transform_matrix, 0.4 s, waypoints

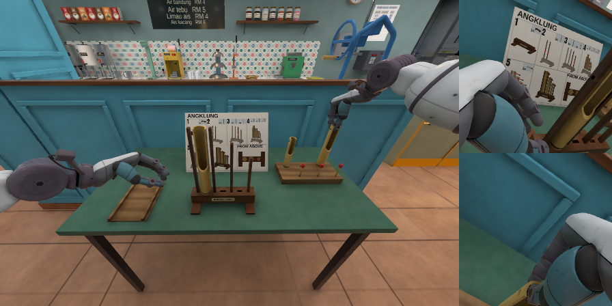R 899 -459 247, 0 0 -100, 100 1 0, 0, tips 21 49 153, 25 67 155, 9 55 80. L 637 226 176, 1 -83 -56, -100 -1 0, 20, tips 21 -38 153, 30 -78 154, 5 -78 155. Base. Head 0 33. Camera 265 0 516, 84 0 -55, 0 -100 0
right matrix: -0.010 1.000 0.001 0.899 1.000 0.010 0.002 -0.459 0.002 0.001 -1.000 0.247; gripper: 0.000; thumb: 0.021 0.049 0.153; index: 0.025 0.067 0.155; middle: 0.009 0.055 0.080
left matrix: 0.000 -1.000 0.007 0.637 -0.563 -0.006 -0.827 0.226 0.827 -0.004 -0.563 0.176; gripper: 0.020; thumb: 0.021 -0.038 0.153; index: 0.030 -0.078 0.154; middle: 0.005 -0.078 0.155
base: 0.000 0.000 0.000
head: 0.001 0.578

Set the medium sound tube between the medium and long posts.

right matrix: -0.002 1.000 0.000 0.899 1.000 0.002 0.002 -0.459 0.002 0.000 -1.000 0.267; thumb: 0.023 0.062 0.148; index: 0.027 0.055 0.151; middle: 0.009 0.056 0.079
left matrix: 0.000 -1.000 0.007 0.637 -0.563 -0.006 -0.827 0.226 0.827 -0.004 -0.563 0.177; index: 0.030 -0.079 0.154
base: 0.001 0.000 0.000
head: 0.014 0.586
